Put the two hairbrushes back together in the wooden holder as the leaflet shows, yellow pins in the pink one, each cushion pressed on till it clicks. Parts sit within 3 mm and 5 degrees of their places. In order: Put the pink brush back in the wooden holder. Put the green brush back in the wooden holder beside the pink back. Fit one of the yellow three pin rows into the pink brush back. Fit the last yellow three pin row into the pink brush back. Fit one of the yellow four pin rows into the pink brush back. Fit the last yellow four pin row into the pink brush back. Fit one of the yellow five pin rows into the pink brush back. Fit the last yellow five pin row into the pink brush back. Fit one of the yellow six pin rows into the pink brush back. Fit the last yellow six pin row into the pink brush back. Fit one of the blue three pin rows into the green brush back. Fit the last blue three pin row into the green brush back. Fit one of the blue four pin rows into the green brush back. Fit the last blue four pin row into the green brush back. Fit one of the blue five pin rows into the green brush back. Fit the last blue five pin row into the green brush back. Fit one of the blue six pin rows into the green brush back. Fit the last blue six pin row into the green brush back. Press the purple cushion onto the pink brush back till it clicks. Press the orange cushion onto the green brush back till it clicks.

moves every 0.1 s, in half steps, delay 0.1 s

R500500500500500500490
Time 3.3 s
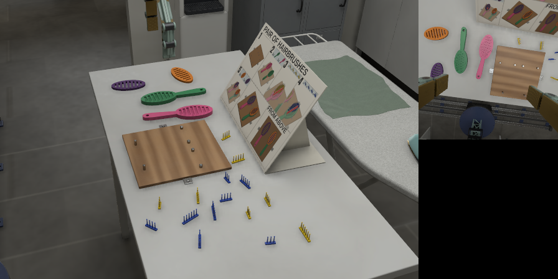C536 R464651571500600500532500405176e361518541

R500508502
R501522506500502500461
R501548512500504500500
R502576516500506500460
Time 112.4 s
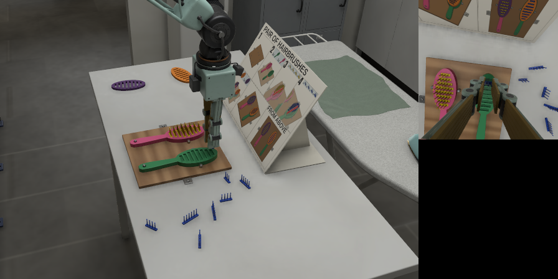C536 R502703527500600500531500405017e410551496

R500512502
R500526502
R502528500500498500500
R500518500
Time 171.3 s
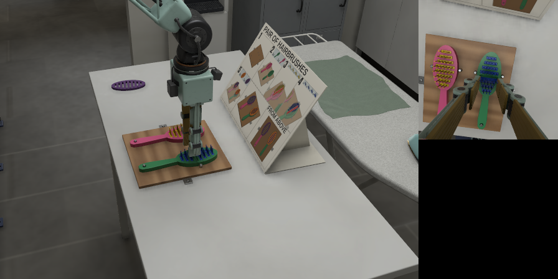C536 R487704522499600500533500405041e403542494

R500508500
R500516500
R500518500
R500514500
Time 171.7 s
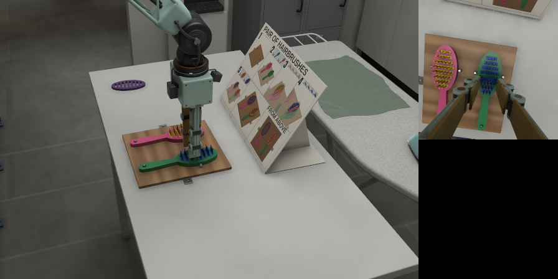C536 R487706522499600500532500405041e404544494

R500510500
R500510500
R500508500
R500508500
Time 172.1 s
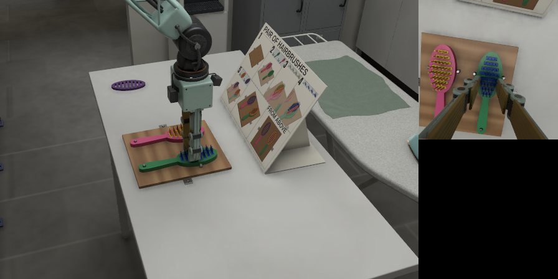C536 R487708522499600500532500405041e405545494

R500506500
hold
hold
R500502500500500500516
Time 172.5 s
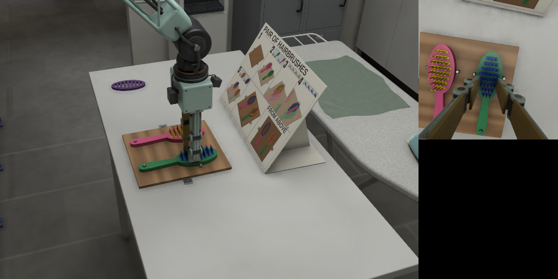C536 R487709522500600500532500405041e405545495

hold
hold
hold
hold
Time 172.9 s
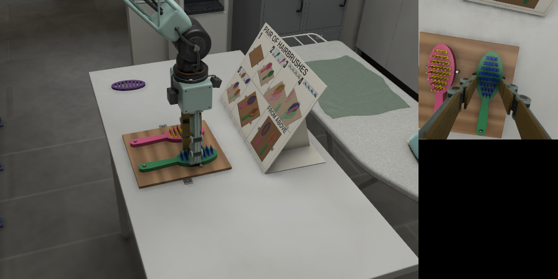C536 R487709522500600500532500405057e405545495

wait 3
R500486500
R499470502
R492448517
R482442534500500500503
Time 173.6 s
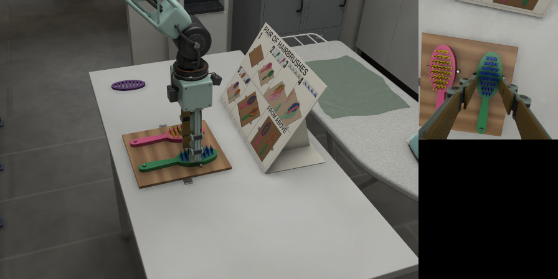C536 R487705522500600500532500405057e402541494

R466458560500502500503
R455482582500504500504
R448500596
R446502596500504502500
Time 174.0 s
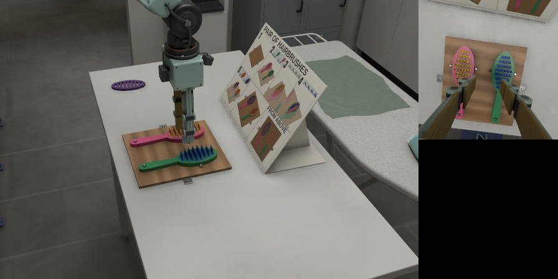C536 R479698536501600500531500405061e395537503

R446502596500504502500
R448500596500504502503
R448500596
R448502594502502501500
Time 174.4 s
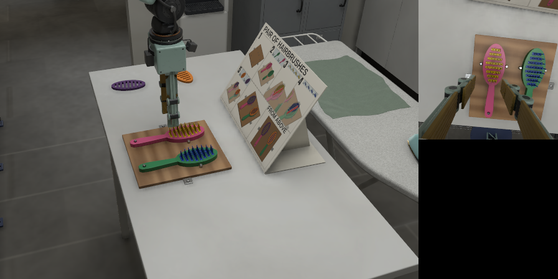C536 R468698557500600499528499404064e388537515

R448502594502504501500
R448502594502504501504
R448502594502504501500
R448502594
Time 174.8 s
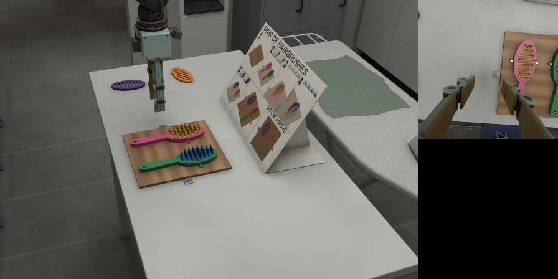C536 R457698577500600499525499403068e382538526

R448502596502502501500
R448502596502504501504
R448502596502504501500
R448500594
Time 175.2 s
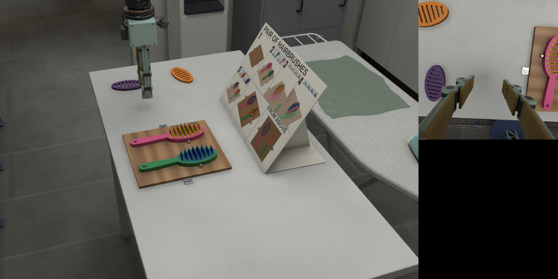C536 R445699597500600499522499403072e376541538

R448500594502504501500
R448504594502504501503
R449508593504504501500
R452514587
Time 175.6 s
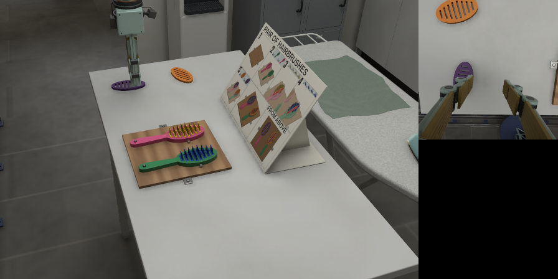C536 R434699617500600499520499402075e369545549

R463528565
R478542543
R490538519
R496524507
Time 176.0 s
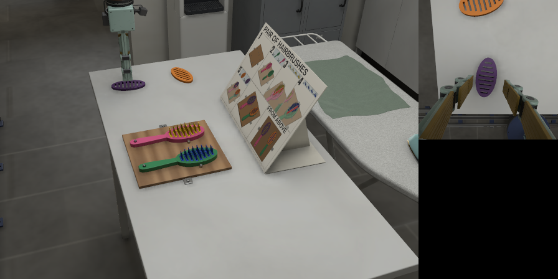C536 R427706629500600499519499402075e368551557

R500512500
R502504500502502500500
hold
R500498500500500500500
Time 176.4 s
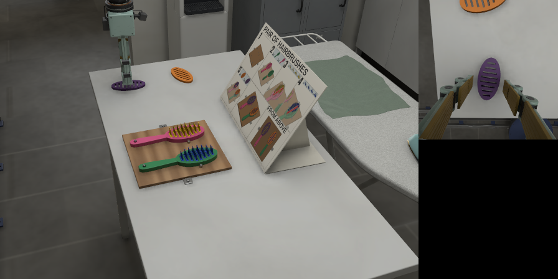C536 R427708630500600500519500402075e368551557

hold
hold
R502510500
R504520499
R504530499
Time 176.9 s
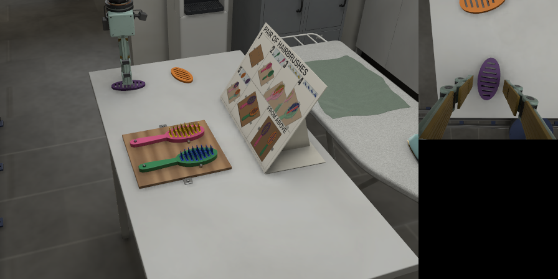C536 R427709630500600500519500402075e369553557

R502530500
R502526500
R500518500
R500508500
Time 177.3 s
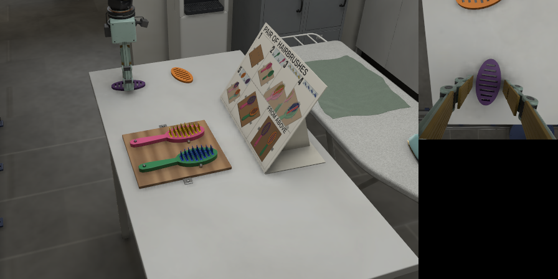C536 R428715629500600500519500402075e370556559

hold
hold
R500498500500502500460
R500498500500502500460
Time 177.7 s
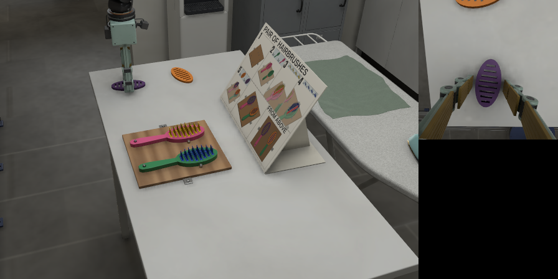C536 R428715629500600500518500402075e370556559

R500500500500500500460
R500500500500500500460
R500500500500500500490
R500500500500500500490
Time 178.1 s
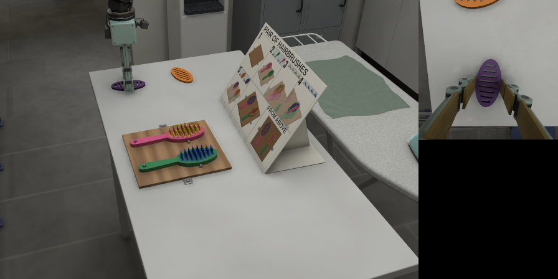C536 R428715629500600500518500402060e370556559

R500500500500500500490
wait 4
R500486500
R500466500
R504434493
R513420480
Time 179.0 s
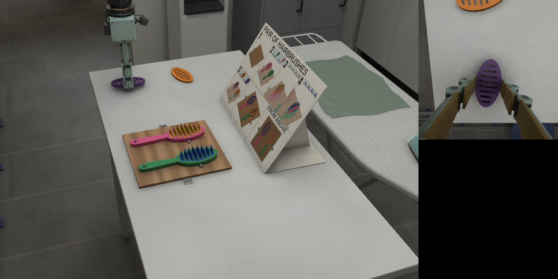C536 R428708629500600500518500402060e368551556

R533436450499498502500
R551466425499496502500
R564492409499496502500
R565496405500496500500
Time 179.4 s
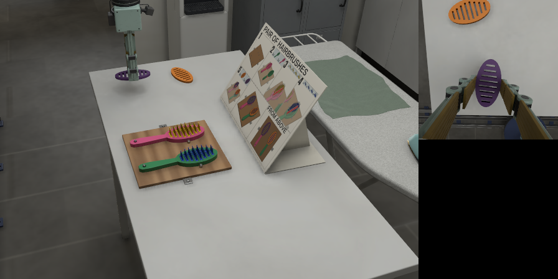C536 R438699615499600501520501402060e372544546

R567500405498494500500
R565500405498494499500
R565500405498496499500
R563500406498496499500
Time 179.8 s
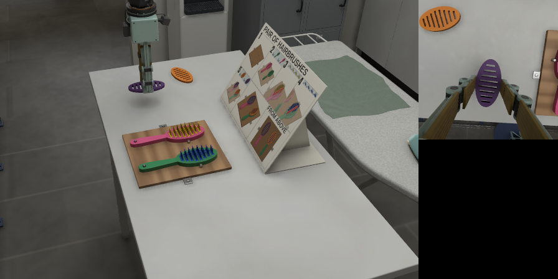C536 R451699595499600501524501403060e380542534

R565500405498496499500
R565500407498496499500
R565500405498494499500
R565500405498494499500
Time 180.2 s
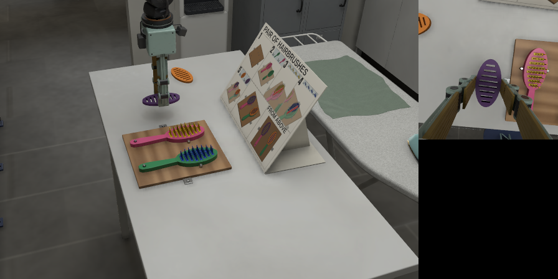C536 R465699575499600501528501404060e388542523

R563502408498496499500
R560502412498496499500
R551506425
R540510440498498499500
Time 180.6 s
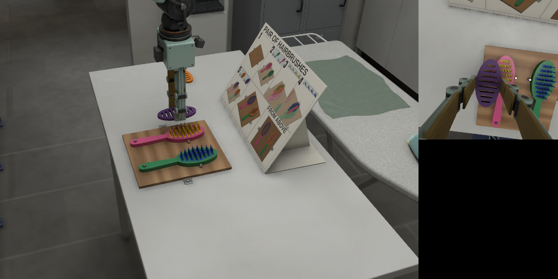C536 R478700557499600501531502405060e396543513

R526516463
R512516482
R505510495
hold
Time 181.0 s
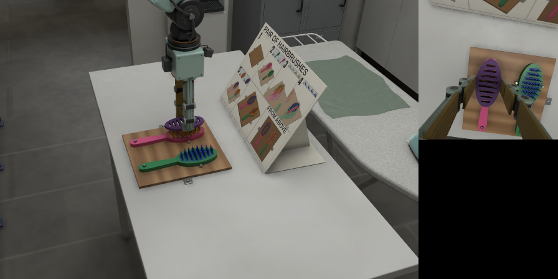C536 R482702552499600500531501405060e399545510

hold
hold
R498504500
R498508500
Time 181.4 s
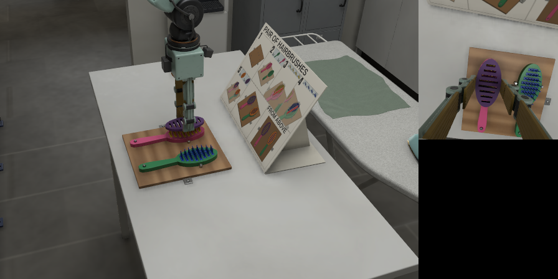C536 R482703552500600500531500405060e399545511

R500510500
R500510500
R500510500
R500512500
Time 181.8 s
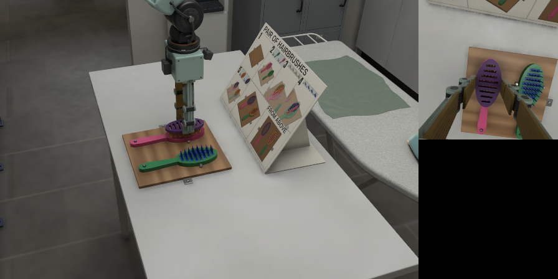C536 R482705552499600500531500405060e400546511

R500508500
hold
hold
hold
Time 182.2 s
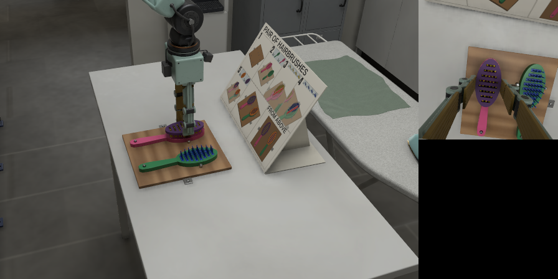C536 R482706552499600500531500405060e400547511

hold
R500506500
R500512500
R500514500
R500512500
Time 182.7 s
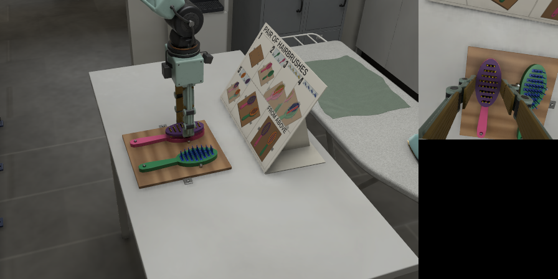C536 R482708552499600500531500405060e401548512

R500510500
R500510500
R500508500
R500508500
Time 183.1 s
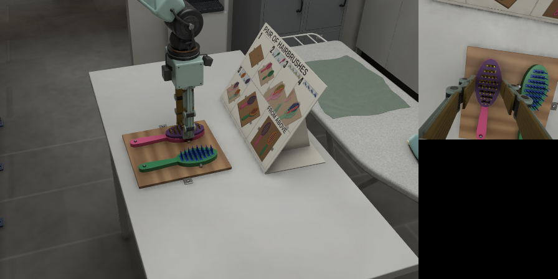C536 R482709552500600500531500405060e401548512

R500510500
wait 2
R500502500
R500498500
R500494500
